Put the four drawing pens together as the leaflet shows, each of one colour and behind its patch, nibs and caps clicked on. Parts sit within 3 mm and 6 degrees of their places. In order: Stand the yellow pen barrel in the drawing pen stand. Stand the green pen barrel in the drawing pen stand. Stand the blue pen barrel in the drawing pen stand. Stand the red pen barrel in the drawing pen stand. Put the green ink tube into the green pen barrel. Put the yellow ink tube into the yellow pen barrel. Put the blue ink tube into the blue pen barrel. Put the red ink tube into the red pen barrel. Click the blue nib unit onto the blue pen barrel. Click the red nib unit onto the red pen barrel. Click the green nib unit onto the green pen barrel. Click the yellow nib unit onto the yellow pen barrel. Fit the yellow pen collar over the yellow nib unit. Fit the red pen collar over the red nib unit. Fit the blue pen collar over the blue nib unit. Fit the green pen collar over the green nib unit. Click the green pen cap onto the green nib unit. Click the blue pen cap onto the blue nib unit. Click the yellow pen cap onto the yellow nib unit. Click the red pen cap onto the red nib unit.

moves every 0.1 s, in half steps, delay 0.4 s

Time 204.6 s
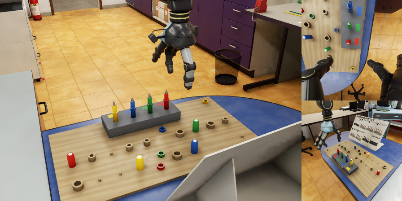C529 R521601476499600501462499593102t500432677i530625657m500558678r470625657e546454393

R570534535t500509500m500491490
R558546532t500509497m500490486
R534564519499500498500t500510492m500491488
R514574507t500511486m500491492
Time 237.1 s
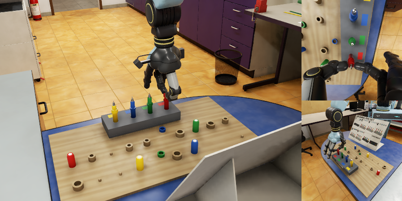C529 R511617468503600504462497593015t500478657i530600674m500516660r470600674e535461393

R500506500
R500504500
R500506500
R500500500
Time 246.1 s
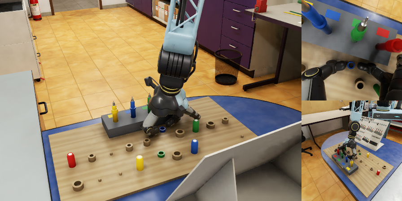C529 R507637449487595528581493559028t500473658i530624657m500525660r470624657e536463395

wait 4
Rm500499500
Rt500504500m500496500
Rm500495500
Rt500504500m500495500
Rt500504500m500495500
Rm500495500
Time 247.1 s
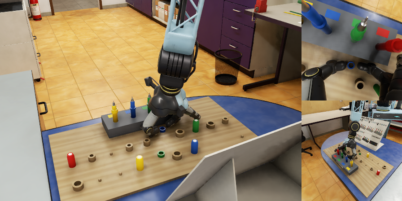C529 R507637449487595528581493559028t500473658i530624657m500524660r470624657e537463395

Rt500503500m500495500
Rt500499500m500499500
Rt500501498i500497503m500497498r500497503
Rt500502498i500493506m500496497r500493506
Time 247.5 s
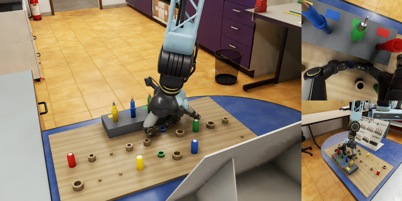C529 R507637449487595528581493559018t500477658i530624657m500519660r470624657e536463395

Rt500504498i500493506m500495498r500493506
Rt500503499i500492506r500492506
R500502500i500492506r500492506
Ri500492506r500492506
Rt500503499i500492505r500492506
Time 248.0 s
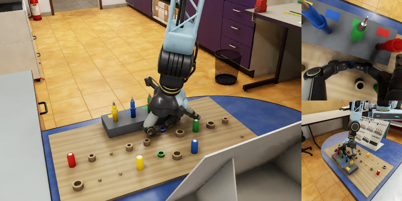C529 R507637449487595528581493559014t500478658i530622659m500516659r470622659e536463395

Ri500493505
R497504499t500504499i500494504r500492505
hold
Ri500497501r500492505
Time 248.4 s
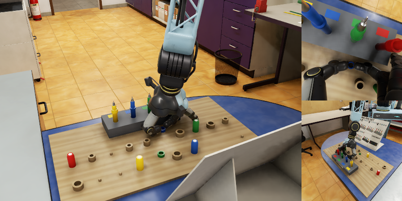C529 R507637449488595528581493559014t500479658i530612667m500515659r470616664e536463395

hold
Ri500497502r500492505
Ri500494503
R496504497
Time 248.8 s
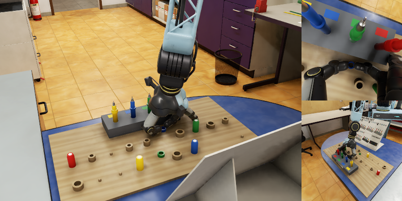C529 R507637450489595529581492558013t500479658i530607670m500515660r470614666e535463394

R496498497
R496492497
R496486497m500495498r500492505
R497482499r500492505
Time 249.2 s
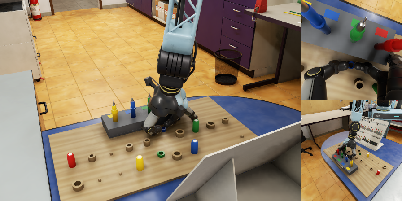C529 R507636450489595529581492558013t500479658i530605671m500516660r470613666e535463394

R497480499r500492504
R500480500
R502480499
R502480499t500502499
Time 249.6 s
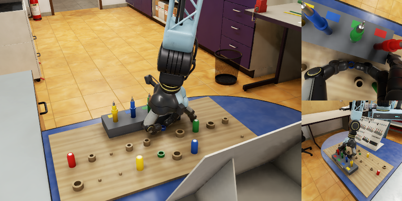C529 R507634449488595528581493558013t500480658i530603672m500516660r470606670e535461393

R502480499t500501499i500502499m500497498r500503499
R499482498i500505497r500506497
R500482500i500507496r500507496
R500484500i500506497r500506496
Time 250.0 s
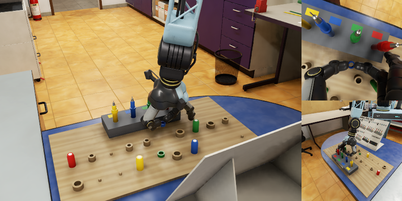C529 R507630449487595528581493559013t500480658i530601673m500516660r470600674e536458391

R501490502
Ri500503498r500503498
hold
hold
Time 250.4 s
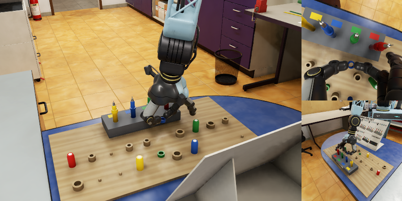C529 R507627449487595528581493559013t500479658i530606670m500516660r470606670e535455388

R499484498
R499466498
R500446500
R501436502500498500500
R503440501500484500500
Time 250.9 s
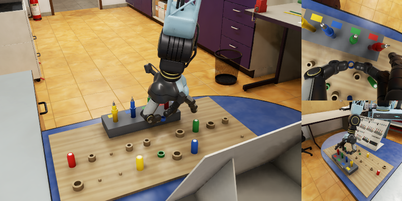C529 R507626449487595528581493559013t500479658i530610668m500516660r470609668e535455387

R504450498502470499500
R505460502502460499500
R499462503500458500500
R493460503500458500500m500496498
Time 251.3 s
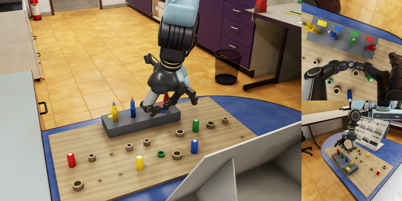C529 R507617449487595528580494559013t500479658i530610668m500516660r470609668e535448379

R486462507502460499500t500503499i500498501r500499501
R475472508502460499500i500496503m500495498r500497502
R465486510500458500500i500495504r500495503
R462494514500458500500i500494504r500494504
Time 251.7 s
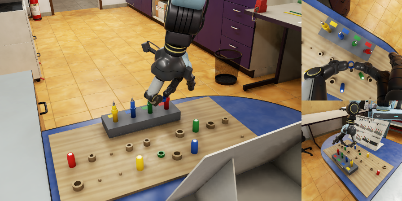C529 R507607449481595525563492577013t500479658i530610668m500516660r470609668e545442378

R460498515501460502500r500495503
R459498511501460502500r500496502
R461498512501460502500i500498501r500497502
R462498514502460499500
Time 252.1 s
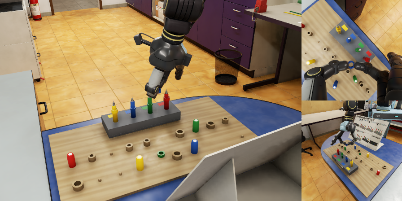C529 R502601450475595520538491592013t500479658i530607670m500516660r470607670e552440380

R460500513502458499500i500498501m500494497
R459498515503458501500
R463502515501460502500
R470512512501462502500
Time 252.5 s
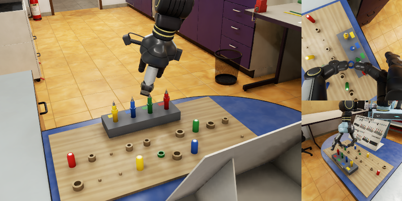C529 R495601453471595514514490599013t500479658i530603673m500515660r470602673e555444386

R479526508500464500500
R489528505500476500500
R496522502
hold
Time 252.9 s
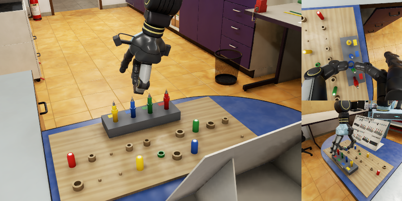C529 R486601456468595505481489597013t500479658i530601674m500515660r470601674e555449392

Rt500502499i500501499m500496498r500501499
R501500502i500504497r500505497
Ri500507496r500507496
Ri500507496r500507496
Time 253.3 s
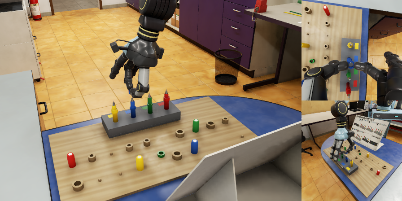C529 R483606457468595499464489593013t500479658i530601674m500515660r470601674e556455398

hold
hold
Ri500502499r500502499
hold
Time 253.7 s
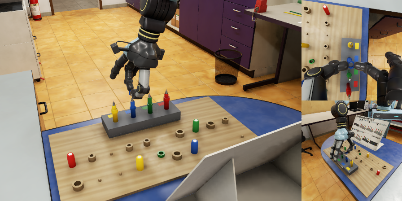C529 R483606457468595499464489593013t500479658i530604671m500515660r470605671e556455398

hold
R500502500
R498506501
R498510501501500502500
R497512499
R500512500
R497512499
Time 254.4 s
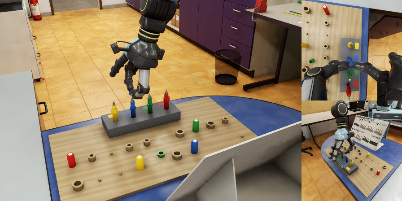C529 R483606457468595499464488593013t500479658i530610668m500515660r470610668e556455398

R500512500
R500512500
R500512500
R497512499
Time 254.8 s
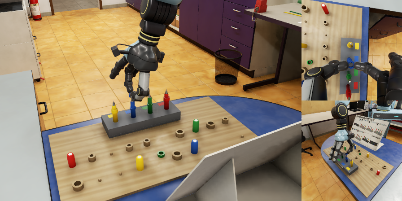C529 R483609457467594500465488593013t500479658i530610668m500515660r470610668e556457399

R499510498
R500506500
R500506500
R500506500
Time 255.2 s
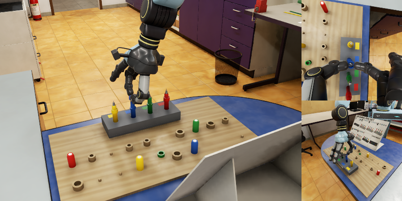C529 R483611457467594500465488593013t500479658i530610668m500515660r470610668e556458401

R500506500
R500506500
R500506500
R500508500
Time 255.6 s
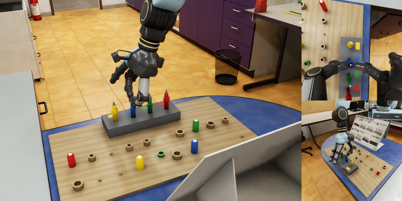C529 R483613457467594500465488593013t500479658i530610668m500515660r470610668e555459402

R500508500
R500510500
R500510500
R500510500
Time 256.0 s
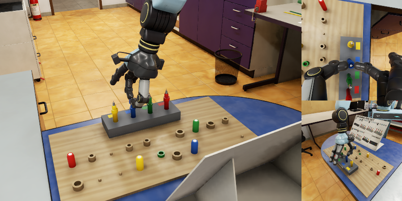C529 R483614457467594500464488593013t500479658i530610668m500515660r470610668e555460402

R498510501
R498510501
R500508500
R503506501
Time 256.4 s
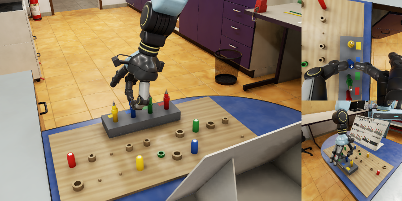C529 R483616457467594500464488593013t500479658i530610668m500515660r470610668e555461403

R503506501
R500500500
hold
hold
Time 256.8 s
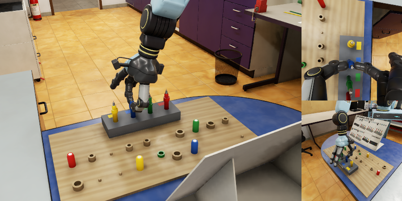C529 R482618457467594500464488593013t500479658i530610668m500515660r470610668e554463404

hold
hold
hold
Rt500501500m500497499
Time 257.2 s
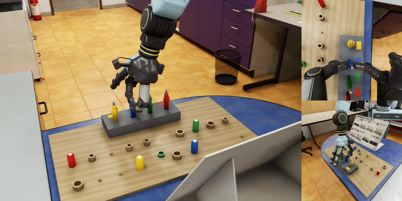C529 R483618457467594500464488593013t500479658i530610668m500515660r470610668e555463404

Rm500499500
Rt500499500m500501500
hold
Rt500499500m500501500
Rt500498500m500502500
Rt500497500m500503500
Rt500494500i500504497m500508500r500504497
Rt500494500i500509493m500508500r500509493
Rt500497500i500511492r500511492
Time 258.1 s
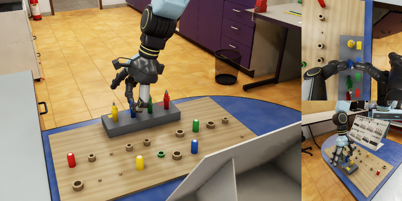C529 R483618457467594500464488593015t500478658i530610668m500516660r470610668e555463404

Ri500509493r500509493
Ri500506495r500506495
hold
Ri500502498r500504496
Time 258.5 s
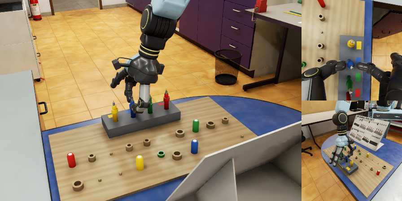C529 R483618457467594500464488593026t500473658i530614665m500523660r470614666e555463404

hold
Ri500501499
Rr500504496
hold
R500494500
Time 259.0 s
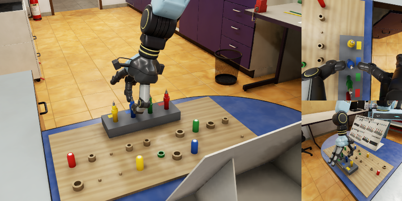C529 R483618457467594500464488593030t500472658i530624657m500525660r470622660e555463404

R500480500
R499464498
R497448499
R499444498502494499500
R501452497504478498500
R505464491506466499500
